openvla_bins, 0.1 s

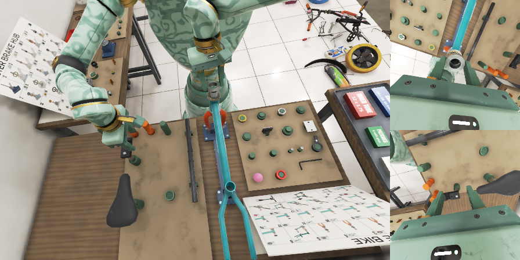R -209 30 588, 13 43 90, 10 89 -44, 54. L 56 -144 561, 17 61 77, -97 26 1, 43. Base. Camera 787, -13 -43 -90

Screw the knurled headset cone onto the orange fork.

128 128 128 128 128 128 125 128 128 130 128 128 128 77 128 128 128
